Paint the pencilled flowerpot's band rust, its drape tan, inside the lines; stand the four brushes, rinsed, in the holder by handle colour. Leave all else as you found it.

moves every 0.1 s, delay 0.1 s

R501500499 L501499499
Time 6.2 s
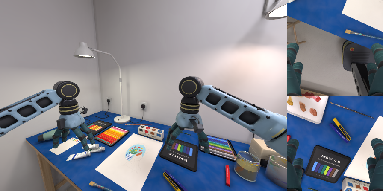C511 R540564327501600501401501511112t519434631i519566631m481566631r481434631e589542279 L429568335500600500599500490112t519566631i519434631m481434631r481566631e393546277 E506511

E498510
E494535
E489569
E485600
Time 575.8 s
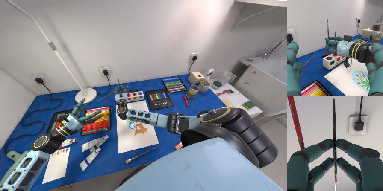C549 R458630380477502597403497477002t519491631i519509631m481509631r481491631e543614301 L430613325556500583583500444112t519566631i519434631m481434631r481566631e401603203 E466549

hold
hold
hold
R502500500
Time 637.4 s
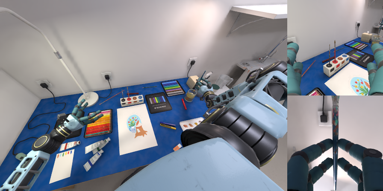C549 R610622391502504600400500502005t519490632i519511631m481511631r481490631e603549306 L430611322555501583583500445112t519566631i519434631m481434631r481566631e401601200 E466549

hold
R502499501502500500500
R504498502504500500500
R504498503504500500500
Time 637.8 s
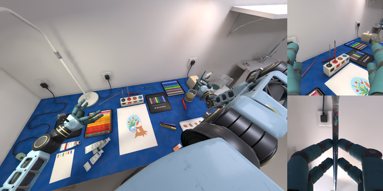C549 R610622392502503600400500502005t519490632i519511631m481511631r481490631e603550306 L430611323555500583583500445112t519566631i519434631m481434631r481566631e401601200 E466549

R503498502503500500500
R501499500502500500500
R501499499
hold
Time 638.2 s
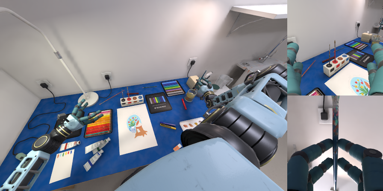C549 R611621393502499600400500502005t519490632i519511631m481511631r481490631e603552306 L430611323555501583583500445112t519566631i519434631m481434631r481566631e401601200 E466549

hold
hold
R499501499
R498504498
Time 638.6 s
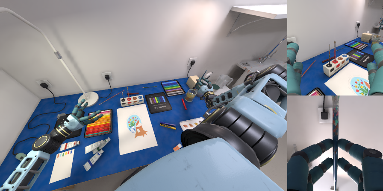C549 R611621393502499600400500502005t519490632i519511631m481511631r481490631e603552306 L430611323555501583583500445112t519566631i519434631m481434631r481566631e401601200 E466549

R497508498
R497512497
R497517497
R497521497
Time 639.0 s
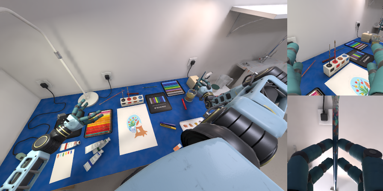C549 R611625392502499600400500502005t519490632i519511631m481511631r481490631e603555306 L430611323555501583583500445112t519566631i519434631m481434631r481566631e401601200 E466549

R497523497
R498524498
R500524498
R500524498
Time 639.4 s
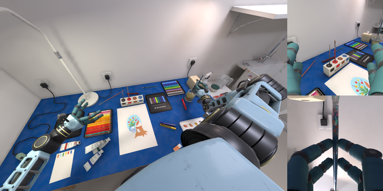C549 R610633392501499600400500501005t519490632i519511631m481511631r481490631e602564306 L430611323555501583583500445112t519566631i519434631m481434631r481566631e401601200 E466549

R499523498
R498521497
R499517497
R500513497
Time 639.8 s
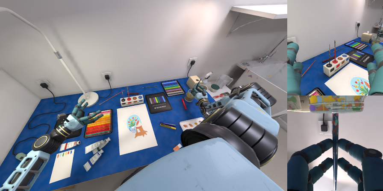C549 R610641392501499600400500501005t519490632i519511631m481511631r481490631e600572306 L430611323555501583583500445112t519566631i519434631m481434631r481566631e401601200 E466549

R500509498
R500506499
hold
hold
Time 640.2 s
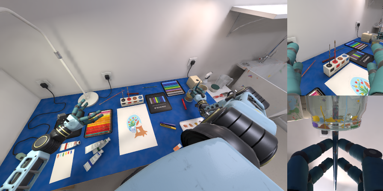C549 R610644391501499600400500501005t519490632i519511631m481511631r481490631e599575305 L430611323555501583583500445112t519566631i519434631m481434631r481566631e401601200 E466549

hold
R498499499
R497499499
R497499497
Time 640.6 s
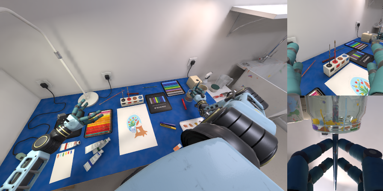C549 R610644392502499600400500502005t519490632i519511631m481511631r481490631e599575305 L430611323555500583583500445112t519566631i519434631m481434631r481566631e401601200 E466549

R498499494
R502499491
R506499491
R509499496
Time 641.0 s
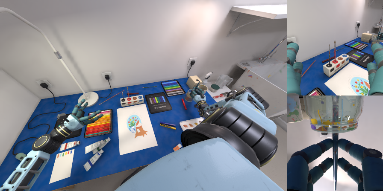C549 R609644390502499600400500502005t519490632i519511631m481511631r481490631e599574305 L430611323555500583583500445112t519566631i519434631m481434631r481566631e401601200 E466549

R510500502
R507500507
R504499510
R498499511
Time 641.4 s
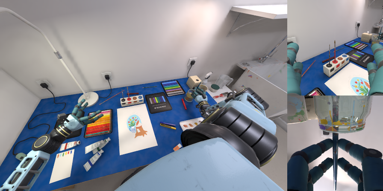C549 R612645391501499600400500501005t519490632i519511631m481511631r481490631e599576305 L430611323555501583583500445112t519566631i519434631m481434631r481566631e401601200 E466549

R493499510
R490498506
R488498501
R489498494
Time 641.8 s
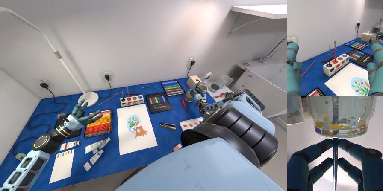C549 R610645394502499600400500502005t519490632i519511631m481511631r481490631e598576305 L430611323555501583583500445112t519566631i519434631m481434631r481566631e401601200 E466549

R491498490
R495499487
R500499486
R506499489
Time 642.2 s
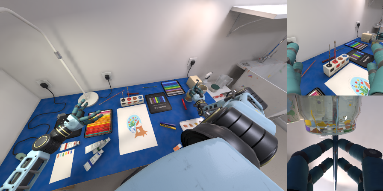C549 R608644392502499600400500502005t519490632i519511631m481511631r481490631e599574305 L430611323555500583583500445112t519566631i519434631m481434631r481566631e401601200 E466549

R510499492
R512499498
R511499503
R508499508
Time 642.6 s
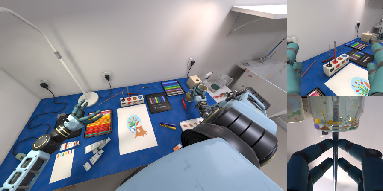C549 R611644390501499600400500501005t519490632i519511631m481511631r481490631e599575305 L430611323555500583583500445112t519566631i519434631m481434631r481566631e401601200 E466549

R503499511
R498499511
R493499509
R490498505
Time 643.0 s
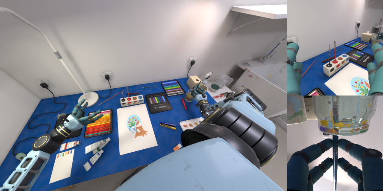C549 R612645393501499600400500501005t519490632i519511631m481511631r481490631e598577305 L430611323555501583583500445112t519566631i519434631m481434631r481566631e401601200 E466549

R488498500
R489498494
R492499490
R497500487
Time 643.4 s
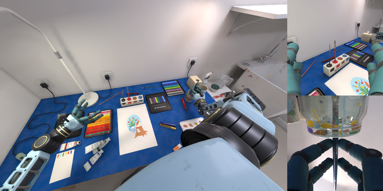C549 R608644394502499600400500502005t519490632i519511631m481511631r481490631e599575305 L430611323555500583583500445112t519566631i519434631m481434631r481566631e401601200 E466549

R502499486
R506499488
R510499491
R511499497
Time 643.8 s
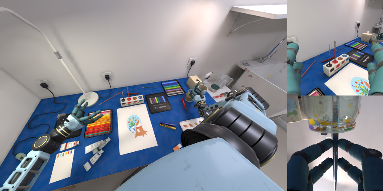C549 R609645390502499600400500502005t519490632i519511631m481511631r481490631e600574305 L430611323555500583583500445112t519566631i519434631m481434631r481566631e401601200 E466549

R511499503
R507499508
R503499511
R497499511
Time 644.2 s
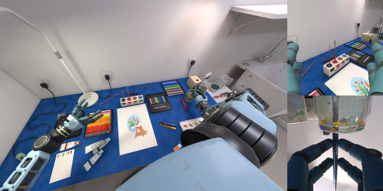C549 R612645391501499600400500501005t519490632i519511631m481511631r481490631e599576305 L430611323555501583583500445112t519566631i519434631m481434631r481566631e401601200 E466549

R493499509
R490498505
R488498501
R488498495
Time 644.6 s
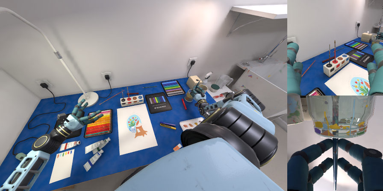C549 R610645394502499600400500502005t519490632i519511631m481511631r481490631e598576305 L430611323555501583583500445112t519566631i519434631m481434631r481566631e401601200 E466549

R490499490
R496500487
R501499486
R507498488
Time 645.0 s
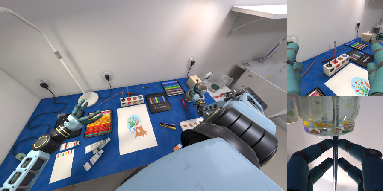C549 R607645392502499600400500502005t519490632i519511631m481511631r481490631e599575305 L430611323555500583583500445112t519566631i519434631m481434631r481566631e401601200 E466549

R510498492
R512498497
R512498502
R509499506
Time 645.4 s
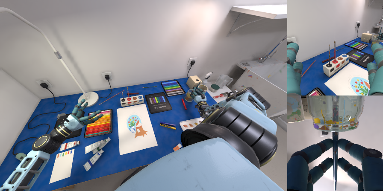C549 R611644390502499600400500502005t519490632i519511631m481511631r481490631e599575305 L430611323555500583583500445112t519566631i519434631m481434631r481566631e401601200 E466549

R505499509
R498499507
R492498504
R491498499
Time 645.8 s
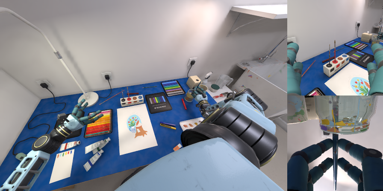C549 R612644392501499600400500501005t519490632i519511631m481511631r481490631e599576305 L430611323555501583583500445112t519566631i519434631m481434631r481566631e401601200 E466549

R493498495
hold
hold
hold
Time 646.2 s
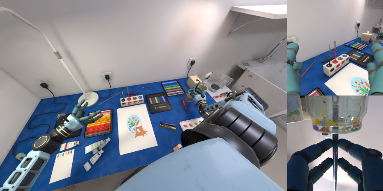C549 R610644395500499600400500500005t519490632i519511631m481511631r481490631e601575308 L431611322554500584584500446112t519566631i519434631m481434631r481566631e405601199 E466549

hold
R500496499
R499494499
R499489499
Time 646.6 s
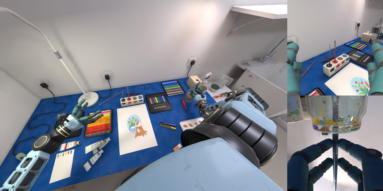C549 R610644392502499600400500502005t519490632i519511631m481511631r481490631e599574305 L430611323555501583583500445112t519566631i519434631m481434631r481566631e401601200 E466549

R499485498
R500479498
R500476498
R500473498
